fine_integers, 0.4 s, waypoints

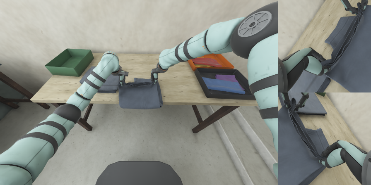R 615 -99 888, -26 -3 -97, 90 35 -25, 0, tips 13 32 104, 18 44 105, 4 44 105. L 602 108 885, -23 4 -97, -95 20 23, 0, tips 13 -32 104, 16 -44 105, 4 -45 105. Base. Head 0 40. Camera 171 0 1317, 64 0 -77, 0 -100 0
61522,-9924,88814,-16627,-24158,2481,0,1326,3188,10387,1769,4447,10477,362,4432,10459,60184,10833,88495,18772,-23098,-2690,23,1271,-3166,10377,1615,-4441,10524,350,-4457,10491,0,0,0,-2,6977

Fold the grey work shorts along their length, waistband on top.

63940,-9912,85525,-17706,-22985,3823,0,1453,4901,9677,1639,3353,9988,408,3953,10233,62137,10917,85389,18567,-22274,-3777,0,1454,-4899,9665,1637,-3235,10012,371,-3955,10200,-5,4,0,-2,6970
